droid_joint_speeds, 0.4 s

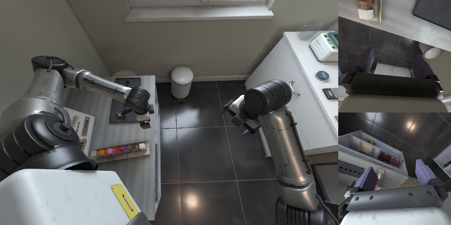R joints 62 8 -60 95 62 -115 73, 493 18 381, 0 0 -100, 0 -100 0, 94. L joints 12 70 -45 139 53 -85 29, 273 308 229, 0 0 -100, 52 85 0, 94. Torso joints 521. Base. Camera 198 45 856, 26 30 -92, 76 -65 0

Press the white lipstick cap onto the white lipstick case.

done
